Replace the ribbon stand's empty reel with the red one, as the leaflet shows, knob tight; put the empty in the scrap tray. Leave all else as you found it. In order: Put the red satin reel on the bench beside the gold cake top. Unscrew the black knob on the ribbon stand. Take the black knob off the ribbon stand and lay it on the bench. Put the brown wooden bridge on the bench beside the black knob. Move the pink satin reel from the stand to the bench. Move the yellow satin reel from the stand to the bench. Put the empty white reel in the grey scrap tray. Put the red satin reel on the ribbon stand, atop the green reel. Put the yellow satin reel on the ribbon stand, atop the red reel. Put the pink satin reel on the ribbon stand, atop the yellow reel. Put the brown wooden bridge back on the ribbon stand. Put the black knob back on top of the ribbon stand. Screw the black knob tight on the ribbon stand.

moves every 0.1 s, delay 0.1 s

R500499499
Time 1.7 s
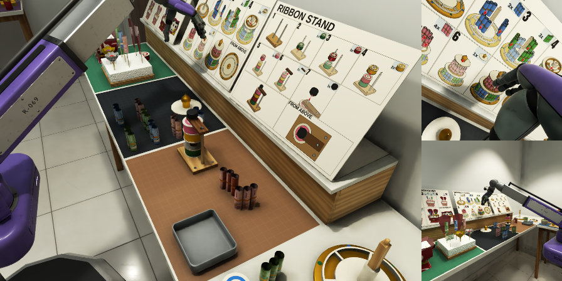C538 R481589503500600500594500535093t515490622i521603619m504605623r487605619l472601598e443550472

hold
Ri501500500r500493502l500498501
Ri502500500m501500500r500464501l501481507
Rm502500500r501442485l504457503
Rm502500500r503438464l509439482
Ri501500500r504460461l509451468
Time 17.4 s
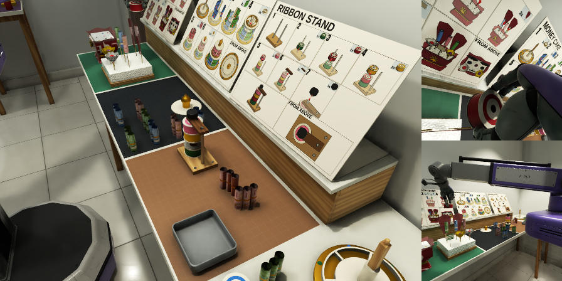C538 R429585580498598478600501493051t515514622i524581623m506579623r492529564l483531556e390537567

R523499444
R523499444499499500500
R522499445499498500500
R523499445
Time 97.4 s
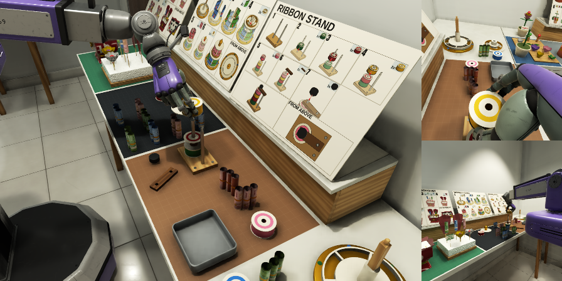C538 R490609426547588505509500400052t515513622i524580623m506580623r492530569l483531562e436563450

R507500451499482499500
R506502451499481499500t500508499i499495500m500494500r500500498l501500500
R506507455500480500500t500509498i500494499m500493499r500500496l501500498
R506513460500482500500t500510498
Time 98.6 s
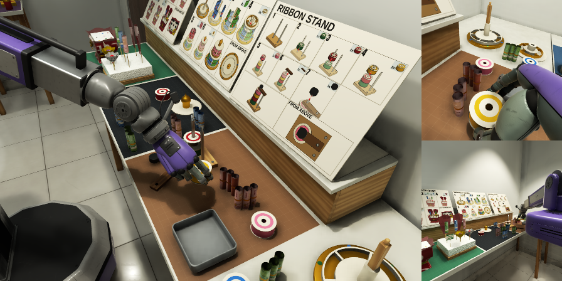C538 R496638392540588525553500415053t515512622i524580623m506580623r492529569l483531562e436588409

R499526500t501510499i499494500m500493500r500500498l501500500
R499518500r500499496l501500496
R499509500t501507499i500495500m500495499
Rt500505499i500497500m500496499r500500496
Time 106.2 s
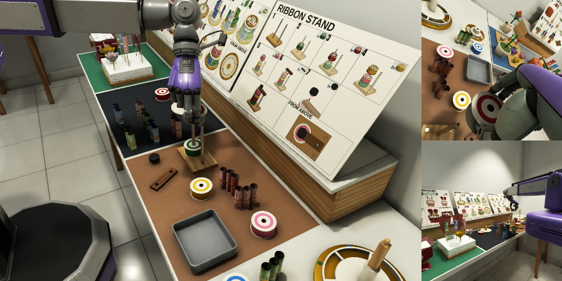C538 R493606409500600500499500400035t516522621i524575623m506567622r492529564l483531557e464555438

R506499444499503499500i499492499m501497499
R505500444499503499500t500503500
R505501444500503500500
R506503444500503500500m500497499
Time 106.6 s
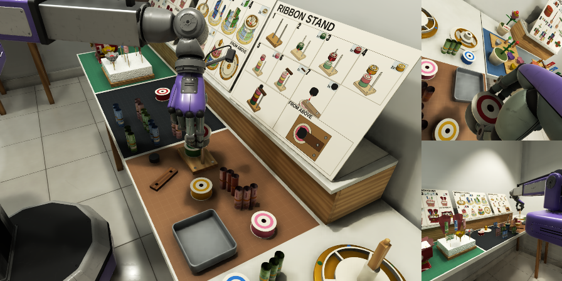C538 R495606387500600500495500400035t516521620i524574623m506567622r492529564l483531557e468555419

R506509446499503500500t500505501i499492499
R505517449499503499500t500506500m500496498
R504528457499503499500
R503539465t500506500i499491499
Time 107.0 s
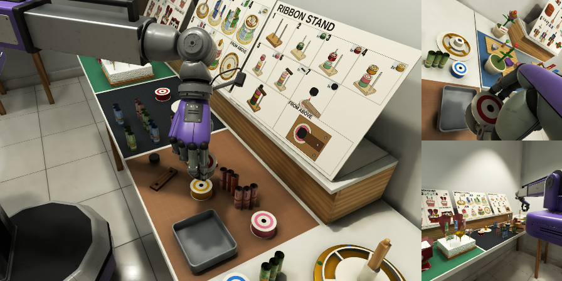C538 R498610365500600501491500400035t516521621i524574623m506567622r492529564l483531557e473558400

R502546477t500507500
R500548487m500495499
R499544494i498490499
R499534498
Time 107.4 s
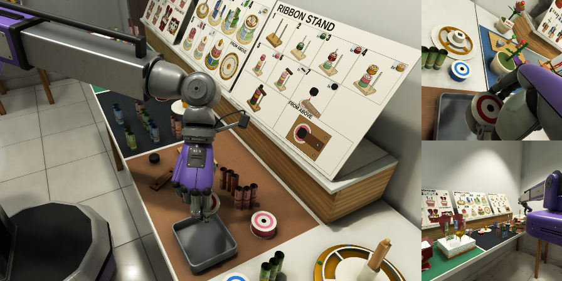C538 R499627354500600500489500401034t515521620i524574623m507567622r492529564l483531557e475573391

R499520501t501506500i498491499
R499508501t501505500i499492499m500497498
Rt500504501m500498499
Rt500503501i499493499
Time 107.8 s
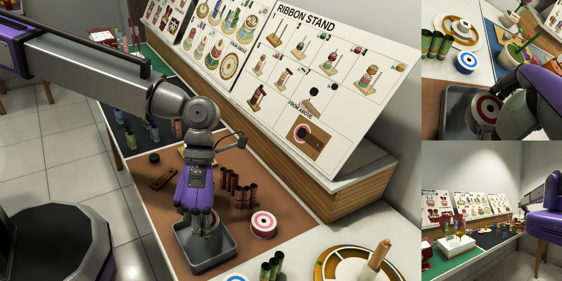C538 R499637354500600500489500401035t515521621i524574623m507567622r492529564l483531557e475582390

R499499501l501500501
Rt500504500i499492499
Rt500506500i499491499m500496499
Rt500507500m499495498
R499499501
Rt501506500
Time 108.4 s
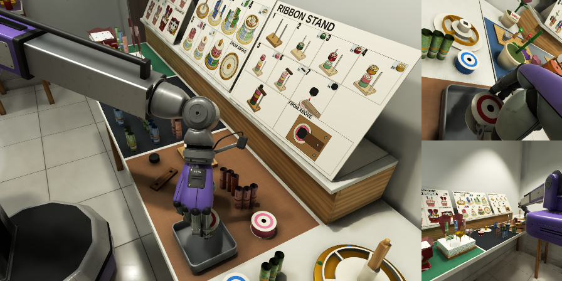C538 R499637354500600500489500401035t515521621i524574623m506567622r492529564l483531557e475582391

R499499501l500501500
hold
hold
R498509497
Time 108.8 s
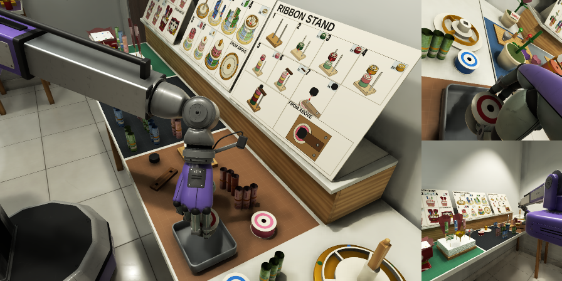C538 R499637354500600500489500401035t516521621i524574623m505567622r492529564l483531557e475582391

R498519495
R498524495
R499522498
R499518500
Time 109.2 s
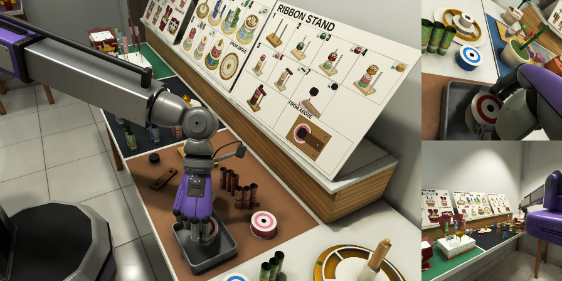C538 R498643352500600500489500401035t516521621i524574623m505567622r492529564l483531557e475588389

R499514501
R499507501
hold
R500501500
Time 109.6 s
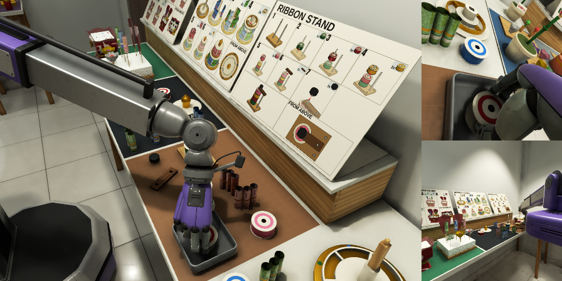C538 R498649352501600500489500401034t516522621i524574623m505567622r492529564l483531557e475593389

Rt499507500i499490499m501495498
hold
Rt499503500i500495499m500497499
Rt501500500i499500500m499500500r500500501
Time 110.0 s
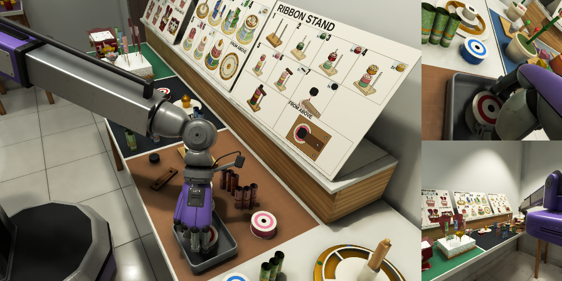C538 R498649352501600500489500401034t516522620i524574623m506567622r492529564l483531557e475593389

Rt500499500i500501500m499501500r500500501
R500501500500501501500i500501500r500500499
Rt500498501m500501500r500500499
R500500500t500497501i500501500m500501500
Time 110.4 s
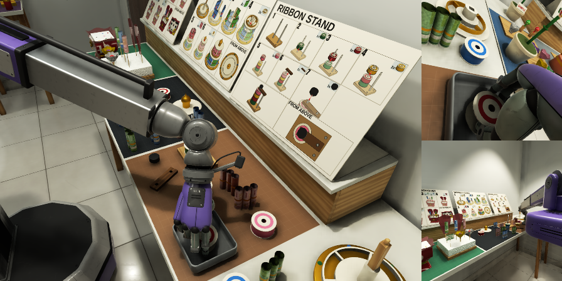C538 R498649352500600500489500401036t516521620i524576623m505569622r492529565l483531557e475593389

R500499501500501500500t500493501i500505500m500505500r500500501
R500499502t499487501i499510499m501515500r500500505l499501504
R500499503t499481501i500512500m501517501r499501510l500500506
R500499504t499484501i500510500m501516501l500500510
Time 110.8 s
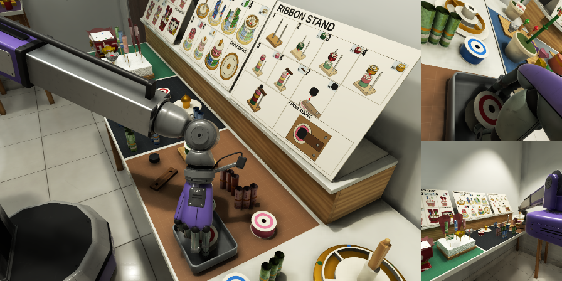C538 R498649353500600500487500401049t516515621i524581623m505575622r492529566l482532558e476593390

R500492502t500493501r499502508l500501507
R498481498500499500500t500500501l500501506
R497466496500498500500t500503500l500500504
R498453499t500503500r500501501l500500504
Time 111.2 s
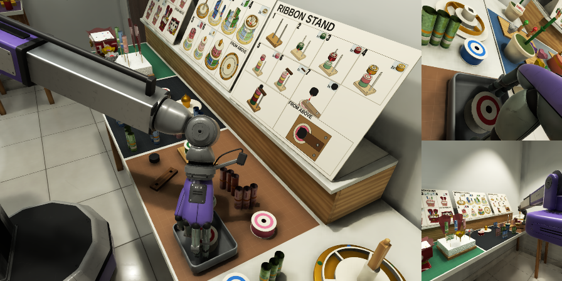C538 R498647353500600500488500401075t515501622i524591623m506590623r491531576l482532567e475591390

R497445507l500500502
R496442516501499499500
R493446526501499498500
R489454536500498497500
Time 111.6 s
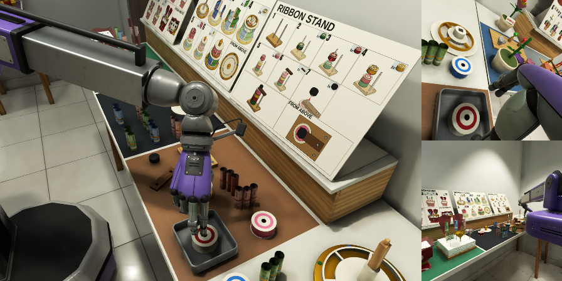C538 R498627355501600500489500401072t515504622i524591622m506591623r491532578l482532570e473573392

R487464546500497496500
R485475552501496496500
R485485557501496496500
R484493559501496496500
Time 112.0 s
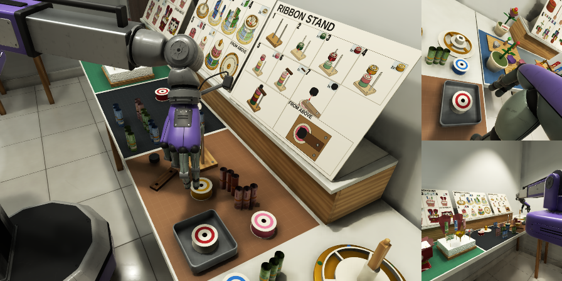C538 R493611372506600500493501400072t515504622i524591622m506591623r491532578l482532570e465560407

R484497560501496495500
R484499559501496495500
R485500558501496496500
R485500558501497497500
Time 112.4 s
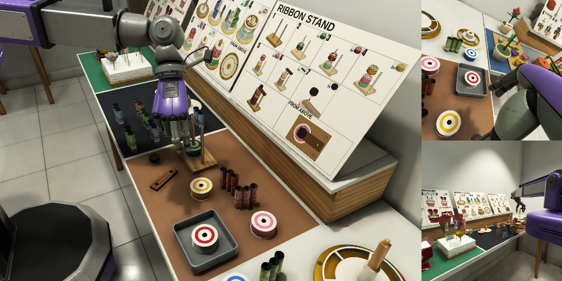C538 R487610396512599501499501400072t515504622i524591622m506591623r491532578l482532570e453559427

R484500558501497496500
R484500559501496496500
R484500559501496496500
R485500559501496496500
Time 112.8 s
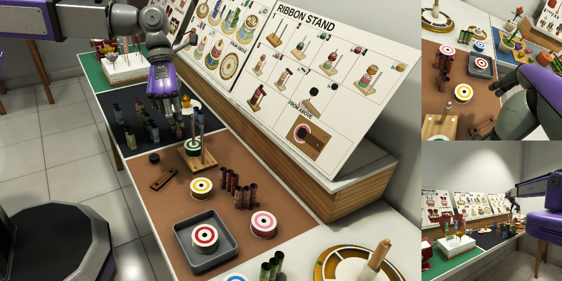C538 R481609419518598502504502400072t515504622i524591622m506591623r491532578l482532570e443559446

R484501558501496496500
R484501558501496496500
R484501558502497496500
R484501559502497497500
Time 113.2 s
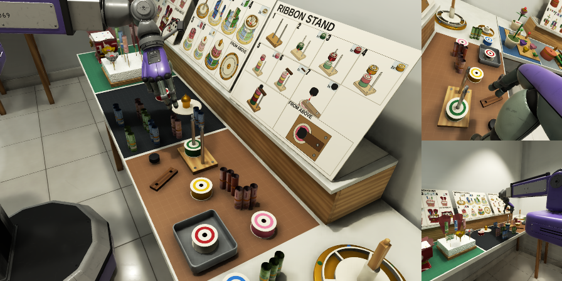C538 R475610443523597503509501400072t515504622i524591622m506591623r491532578l482532570e433560464

R484501559501496497500
R484501559501496496500
R485500558501496496500
R485500558502496496500
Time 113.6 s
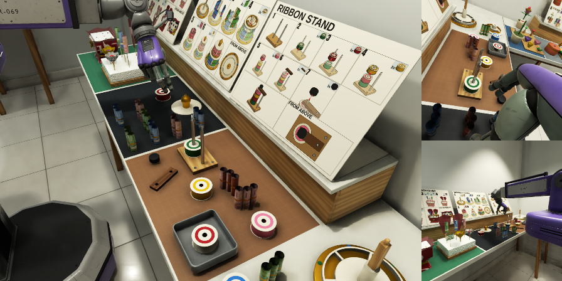C538 R469610466529596505514501401072t515504622i524591622m506591623r491532578l482532570e424560482

R485500558502496496500
R485500558501496496500
R485503558501496496500
R485509557501496496500
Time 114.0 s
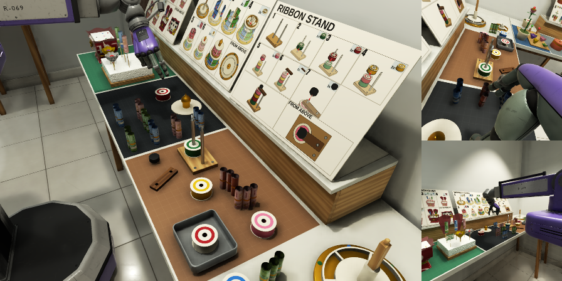C538 R463610490534594508519501402072t515504622i524591622m506591623r491532578l482532570e416561500

R486520552502496495500
R487532547501495495500
R489542536501495495500
R492549526501495495500
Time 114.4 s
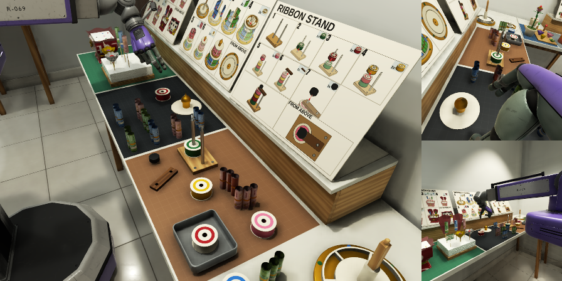C538 R458617511540591510524500403072t515504622i524591622m506591623r491532578l482532570e409569516

R495547514502496496500
R497538506502497497500
R499524501501498499500
R499510499
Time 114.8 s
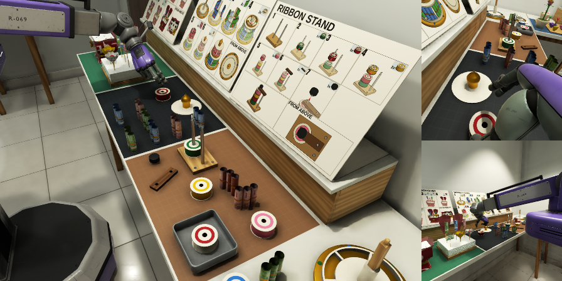C538 R456635519545588514529500404072t515504622i524591622m506591623r491532578l482532570e404585521

hold
hold
hold
hold
hold
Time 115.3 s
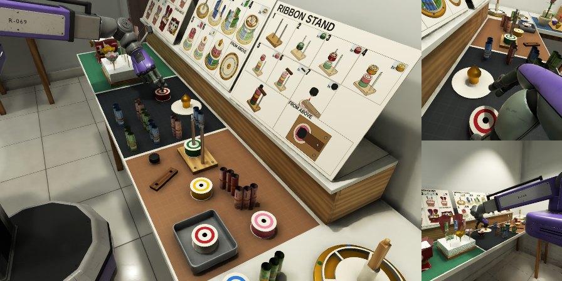C538 R455638519545588514530500405072t515504622i524591622m506591623r491532578l482532570e404587521

R501499498
R501499497
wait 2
R500500499
hold
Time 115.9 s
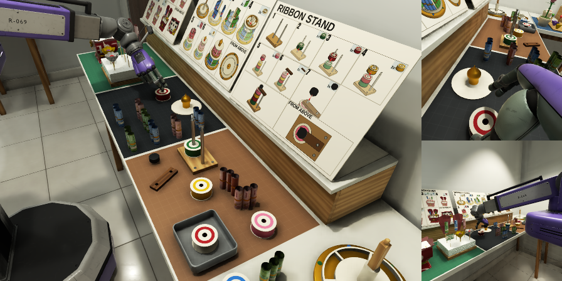C538 R456638518544588514530500405072t515504622i524591622m506591623r491532578l482532570e404587520

R500500499
R500507499
R499517500
R499524500
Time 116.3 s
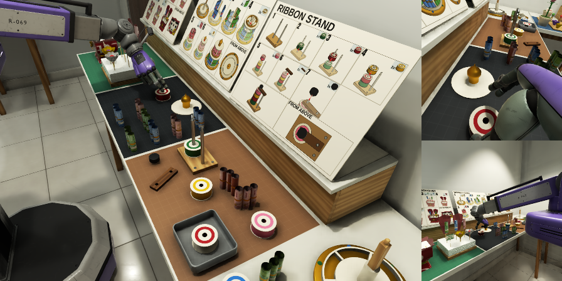C538 R456640518544588514530500405072t515504622i524591622m506591623r491532578l482532570e405588521

R499525499
R499521499
R499516499
R500509499
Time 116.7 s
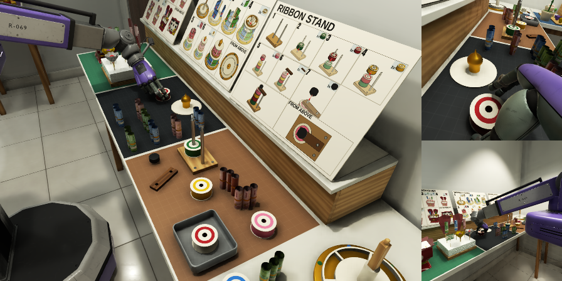C538 R455649519545588514530500405072t515504622i524591622m506591623r491532578l482532570e405596521

hold
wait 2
Rt500503500i500497501m500497500
Rt500506500i500493501m500494500
Rt500509500i500490501m500491500
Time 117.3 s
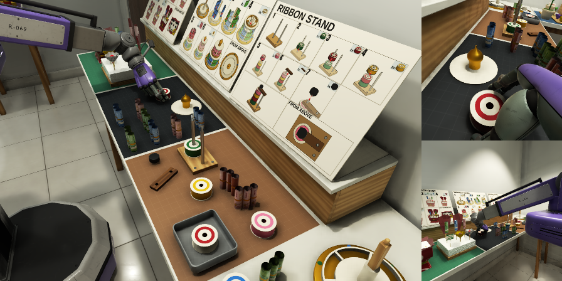C538 R455651519545588514530500405070t515505622i524590623m506589623r491532578l482532570e405598521

Rt500509500i500492500m500495500
Rt500501500i500499500m500495500
Rt500501500i500503500
Rt501519496i499493500m500488497r500499497l501500498
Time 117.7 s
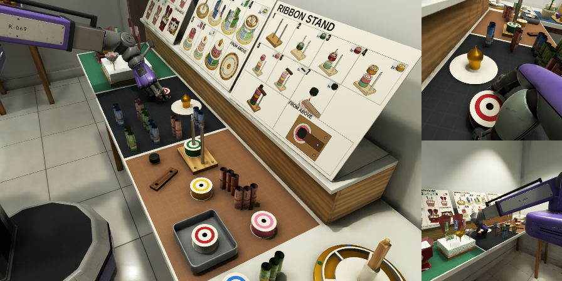C538 R455651519545588514530500405056t515511622i524583623m506582623r491532578l482532570e405598521

Rt503539488i498480498m500478493r500499496l501499496
Rt504543484i498475497m499474492r500499496l502499496
Rt503539487i498481498m499477493r500499496l502499496
Rt503537488i499484498m499478494r500499496l502500496
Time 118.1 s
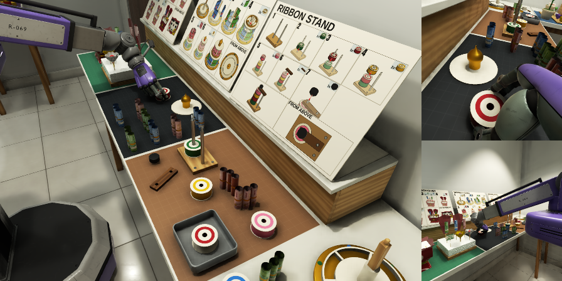C538 R455651519544588514530500405050t516514622i524579623m506579622r492531575l483531566e405598521

Rt501530492i499489499m500483496r500499496l501499496
Rt500522494i500493499m501487497r500499496l501499496
R500498499t499514497i500497500m501491499r500499496l500499496
R500490499t499508498i500499500m501493499r500499496
